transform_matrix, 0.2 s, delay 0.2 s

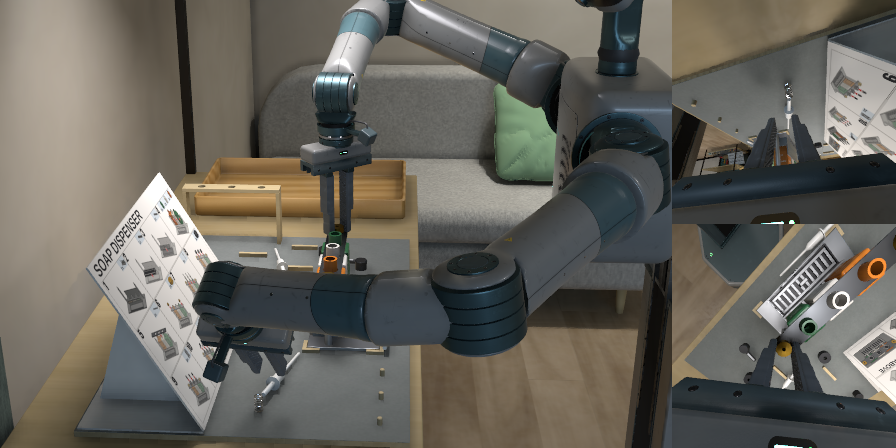R 522 -114 987, -1 0 -100, 79 61 0, 26. L 599 309 927, -11 -64 -76, 99 -16 0, 27. Base. Camera 406 1586 1661, 6 -93 -37, -100 -7 -1
right matrix: -0.609 0.794 -0.005 0.522 0.794 0.609 0.003 -0.114 0.005 -0.003 -1.000 0.987; gripper: 0.026
left matrix: 0.120 0.987 -0.107 0.599 0.752 -0.161 -0.640 0.309 -0.648 -0.003 -0.761 0.927; gripper: 0.027
base: 0.000 0.000 0.000

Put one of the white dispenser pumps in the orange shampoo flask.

right matrix: -0.600 0.800 -0.004 0.522 0.800 0.600 0.002 -0.114 0.005 -0.002 -1.000 0.988; gripper: 0.037
left matrix: 0.162 0.977 -0.142 0.605 0.743 -0.215 -0.634 0.293 -0.650 -0.003 -0.760 0.898
